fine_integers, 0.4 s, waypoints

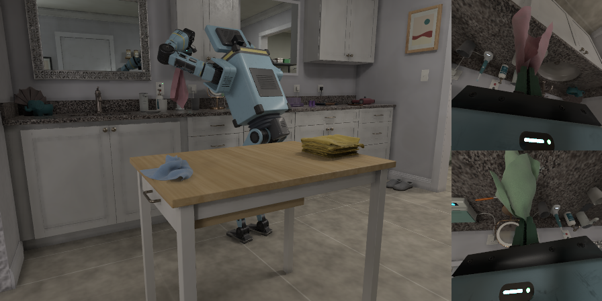R 457 -249 1233, 47 0 -88, -1 100 0, 3. L 459 232 1234, 47 0 -88, -1 100 -1, 3. Base. Camera -1349 1588 1017, 70 -69 -18, -71 -71 -1
45713,-24866,123305,-86,26534,-2,267,45932,23223,123419,-162,26511,-34,330,0,0,0

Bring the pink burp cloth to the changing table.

45632,-24908,123330,-93,26512,11,295,45894,23152,123470,-153,26577,15,438,-2690,2153,1995
